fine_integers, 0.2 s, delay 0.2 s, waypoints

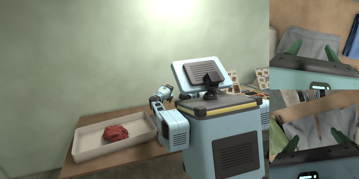R 343 -21 182, -10 -1 -100, 0 100 0, 110. L 669 11 182, 34 0 -94, 0 -100 0, 80. Base. Camera -494 509 906, 91 -13 -40, -19 -98 -9
34297,-2091,18218,36,-30443,76,11000,66938,1062,18215,30889,-50,5480,7981,0,0,0

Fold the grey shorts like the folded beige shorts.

34312,-2118,18208,43,-30441,76,11000,66978,1074,18229,30892,-51,5480,7981,1384,-2305,-578
